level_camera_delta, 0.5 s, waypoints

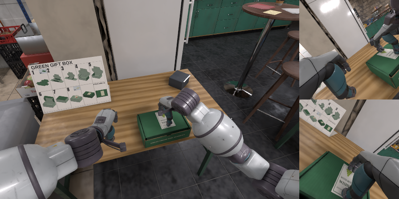R 74 626 538, -1 100 4, -27 -4 96, 68, tips 21 14 153, 30 102 155, 6 102 154. L -167 547 406, -1 94 34, 3 34 -94, 57, tips 21 -19 153, 30 -97 155, 6 -97 154. Base. Camera 1505, -1 68 73, 100 1 0

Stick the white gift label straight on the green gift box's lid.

R534458500502500500501t501500500i500500500m500500500 L500500501500500500501t500500500i500500500m500499500 B499500500
